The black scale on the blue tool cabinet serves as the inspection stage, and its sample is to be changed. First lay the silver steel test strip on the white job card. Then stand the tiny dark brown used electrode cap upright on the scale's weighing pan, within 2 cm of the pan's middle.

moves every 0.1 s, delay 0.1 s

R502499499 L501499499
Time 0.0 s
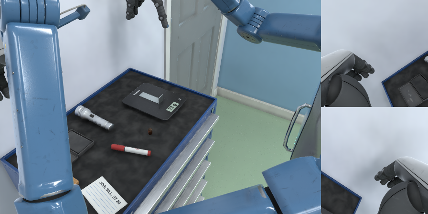C539 R487597506500600500416500554136t521485675i530648677m506649678r482650673l460647646e596607512 L426597379501600500584499445137t521515675i530352677m506351678r482350673l460353646e467622294

Ri499500500m500498500
R501499500i497500500m500473498r500485502l500497502
Ri494500500m501437479r501441491l502469509 L502498500
Ri493500499m502424446r502417458l509424494
Rm503447440r503432425l510415454
Rm502479459r502471436l506448436
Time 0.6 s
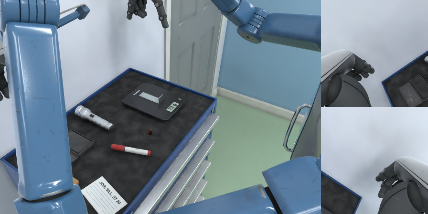C539 R487597506501600500416500554109t521484675i524647677m507582652r483586659l464606654e596607512 L426597379501600500584499446137t521515675i530352677m506351678r482350673l460353646e467622294

Rm501496485l501487452
Rm500499491r501500493l500502483
Ri500501500r501500497l501502492
R504504494t500503501i500498500r500500498e503501501 L503495492e499496493
R507512487501501501500t500507501i500494500e512500505 L505489481e497488480
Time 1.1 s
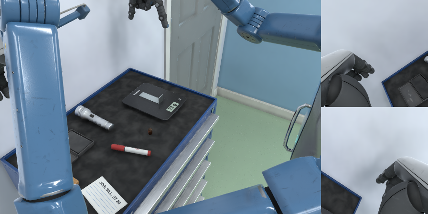C539 R487597506500600500416500554097t521484675i522643678m509562607r486557595l469555588e596607512 L426597378501600500584499446137t521515675i530352677m506351678r482350673l460353646e467622294

R511521479501502502500t500510501i500491500e516507505 L508482469e497481466
R514528472501503503500t500510501i500491500e515517500 L510477461e498472451
R515533468502503503500t500510500i500491500 L510476460e500465444
R516535467502504503500t500510500i500490500 L509478463e503464448
R516536467502504502500t500511500i500490500 L507483471e506470456
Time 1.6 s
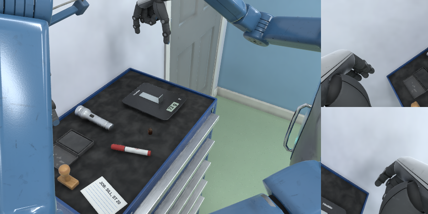C539 R492609494496600503418495558076t522498677i522630678m509561606r486557594l470555585e604612514 L429588363500600499584500445137t521515675i530352677m506351678r482350673l460353646e466610273

R516536468502504502500t499510500i499490500 L505486478e507475464
R516537468502504502500t500511500i500490500 L504491486e505483478
R516537468501504503500t500510500i500489500
R515536470501504502500t500510500i500489500
R514536472501503501500t500510500i500489500
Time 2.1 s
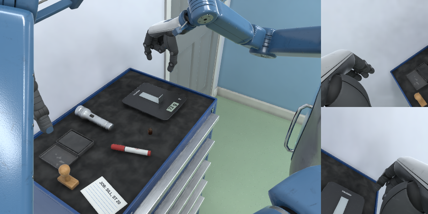C539 R499627478491599508423488563053t521514677i522615678m509561606r486557594l470555585e610626510 L431583353500600500584499446137t521515675i530352677m506351678r482350673l460353646e469598256

R512533475501502501500t500510500i500490500
R510530480501501501500t500510500i500495500
R508526486500501500500t500510500i500495500 L503498500
R506521490t500503499i500494499m500501499
R504513494t501513497i501481496m500500496r500501497l500500497e503504499
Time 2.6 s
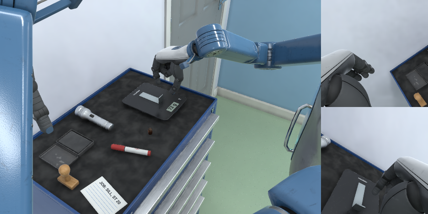C539 R504646465488599511427484566029t521531677i522601678m509561606r486557594l470555585e614637504 L431583353501600500584499446137t521515675i530352677m506351678r482350673l460353646e469598256

R503505497t500502500i499498500m500501500r500500501l501500500e500500501
R502500500t500502500i500499500m500500501r500500501l501500500
Rt500512498i501491498m500500498r500500498l500500498
Rt500499501i500504501m500500501r500500501l500500501
Ri499507501r500500501l500500501
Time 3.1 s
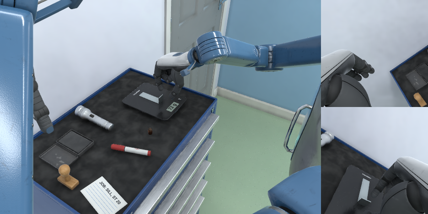C539 R505650463488599510427484567015t522540675i523590677m509562604r486557593l470556583e615639504 L431583353501600500584499446137t521515675i530352677m506351678r482350673l460353646e469598257

hold
R503498501 L503498500
hold
hold
hold
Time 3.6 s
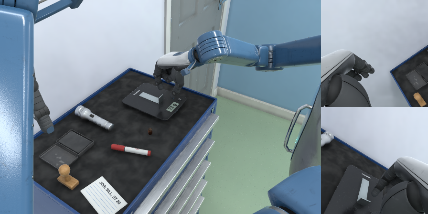C539 R505650463488599510427485567022t521536677i522597678m509562606r486557594l470555585e615638504 L431583353501600500584499446137t521515675i530352677m506351678r482350673l460353646e469598256

R494505505t500504500 L502498501
R487512510501499500500t500507500i500497501
R488517510
R493519506i500496500
R498517502t500503499i500496499
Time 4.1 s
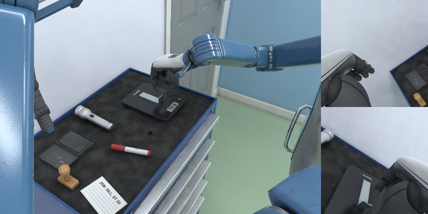C539 R501654466489599511426485566015t522542677i522595679m509562606r486557594l470555585e615639503 L431582353501600500584499446137t521515675i530352677m506351678r482350673l460353646e468598257

R501513500t501510497i501489497m500500497r500501497l501500498
R502506500t499500500i499500500m500501500r500500501l501500500
Rt500505499i500496499m500500499r500500499l500500499
Rt500510497i501490497m500500496r500501496l500501497
Rt500496501i500501501m500500501r500500501l500500501
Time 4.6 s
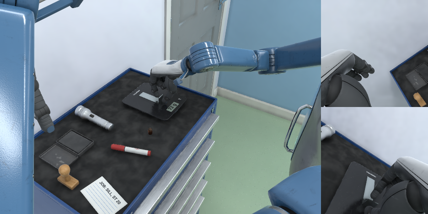C539 R500660467489599511426484566007t522547676i522590677m509562604r486557593l470555584e618641502 L431582353501600500584499446137t521515675i530352677m506351678r482350673l460353646e468598257

Rt500494502i499506502 L502499500
Rt500496502i499504502
Rt500503500i500497500
Rt500505500
Rt499504500i500496500
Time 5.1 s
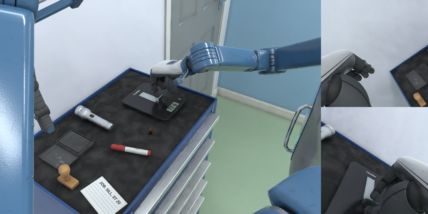C539 R500660467488599511426484566005t522548676i522588678m509562605r486557594l470555585e618641502 L431582353501600500584499446137t521515675i530352677m506351678r482350673l460353646e469598257

Rt499503500i500496500
Rt500503500i500496500
Rt500503500i500496500
Rt500503500i500496500
Rt500503500i501496500
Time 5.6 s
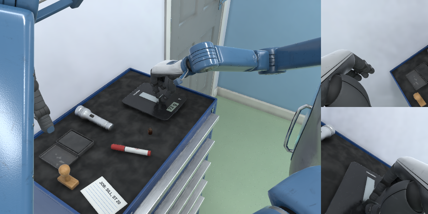C539 R500660467488599511426484566000t521554676i523582678m509562605r486557594l470555585e618641502 L431582353501600500584499446137t521515675i530352677m506351678r482350673l460353646e469598257

Rt500504500i501495500
Rt500504500i501496500
R501498500t500499500i500498500
R501490500t501512495i502488495m500500498r500500498l501500498
R501481499t503526489i504475488m500499495r500500496l501500496
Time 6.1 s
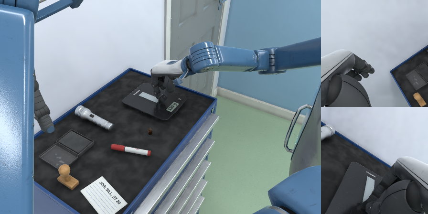C539 R500660467488599511426484566000t521556677i523577679m509562605r486557594l470555585e618641502 L431582353501600500584499446137t521515675i530352677m506351678r482350673l460353646e469598257

R501475497t504536484i506467483r500500496e487490503
R501476496m500500495r500500496l501501496
R501485497t505533485m500500495r500500496l501501496
R501494499r500500496
Rm500500496r500501496l500501497
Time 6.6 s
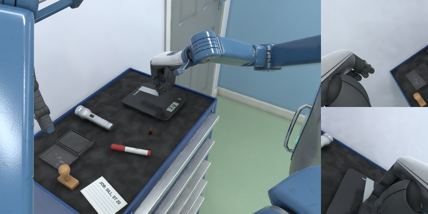C539 R500650465488599511426484566000t521559676i524575677m509562598r486557588l470556579e613638503 L431582353501600500584499446137t521515675i530352677m506351678r482350673l460353646e469598256

Rm500500496r500501496l500501497
R501498498
R498492487m500501496r499501497l500501497
R494487474
R491488460500502500500m500501497r499502498l500501498
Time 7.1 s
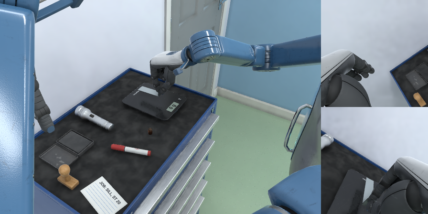C539 R499649463488599511426484566000t521559675i524575677m509562592r486558582l470558575e610638502 L431582353501600500584499446137t521515675i530352677m506351678r482350673l460353646e469598256

R489492453501503500500e453505474
R490496458501503500500e458500478
R493498467m500501499r500502499l500501499e466483493
R495499473500502500500e469461509
R495498474499502500500e467446513
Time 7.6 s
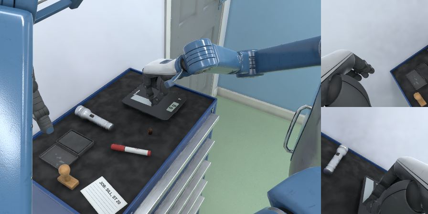C539 R494646443488599512429483569000t521559675i524575677m509563589r486560580l469559573e590637493 L431583352501600500584499446137t521515675i530352677m506351678r482350673l460353646e468598257

R494498471499502499500e463442509
R493498468499502499500e460443500
R492498465499503499500e459446492
R491498459499503499500e454445481
R490498452499504499500e450446471
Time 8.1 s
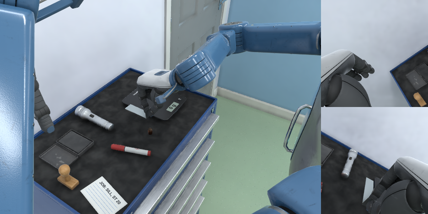C539 R489646427488598513433482572000t521559675i524575677m509564589r486561580l469560572e570609495 L431583353501600500584499446137t521515675i530352677m506351678r482350673l460353646e469598257

R489497449499504499500e450450460
R488497448500504499500e454457455
R488497448500504499500e458460450
R489498448499505500500e463465447
R489497448499504500500e469477447
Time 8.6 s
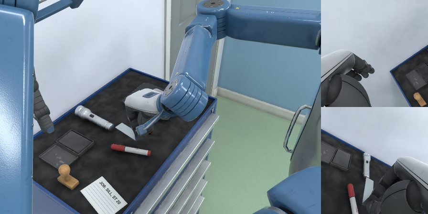C539 R482646400490598514439482578000t521559675i524575677m509564589r486561580l469560572e544584473 L431583353501600500584499446137t521515675i530352677m506351678r482350673l460353646e468598257

R489498448499503500500e474490447
R488498449500503500500e477493445
R488499449500503500500e480491444
R489500450500502501500e484495446
R490502453499502501500e488503450
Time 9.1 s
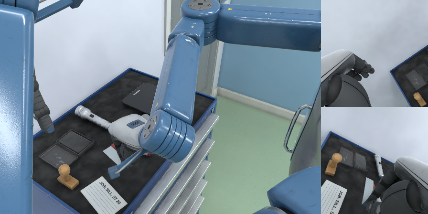C539 R475646372492598515446483582000t521559675i524575677m509564589r486561580l469560572e530575444 L431582353501600500584499446137t521515675i530352677m506351678r482350673l460353646e468598257

R492510460
R493519469
R496525481e499528480
R499526490e501532489
R501524496e503530497
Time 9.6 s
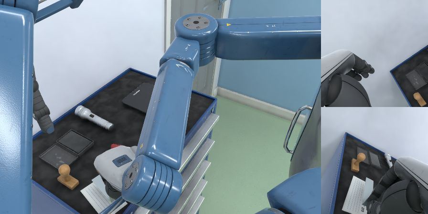C539 R470654352492598516447483583000t521559675i524575677m509564589r486561580l469560572e526582423 L431582352501600500584499446137t521515675i530352677m506351678r482350673l460353646e468598257

R502520499e503523499
R502515501t506532485e502517498
R502510501e502513500
Re502511501
R501500500
